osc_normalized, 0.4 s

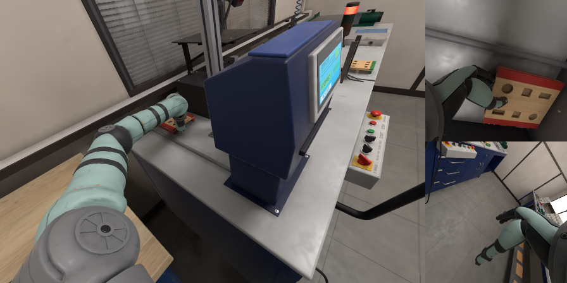R 281 -635 219, 0 0 -100, 100 0 0, 81, tips 13 -10 103, 18 89 104, 3 90 105. L 546 698 38, 43 80 -42, 19 37 91, 24, tips 13 -22 104, 20 -61 105, 5 -56 106. Base. Head 41 32. Camera 173 60 497, 51 56 -65, 64 -75 -14

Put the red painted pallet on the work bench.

[0.000, 0.000, 0.000, 0.000, 0.000, 0.000, -1.00, 0.000, 0.000, 0.000, 0.000, 0.000, 0.000, 0.000, 0.000, 0.000, -0.009, -0.033, 0.053, 0.325, -0.173, -0.002, 0.48, 0.000, -0.027, 0.000, 0.000, -0.010, 0.000, 0.000, -0.031, -0.004, 0.000, 0.000, 0.000, 0.000, 0.000]
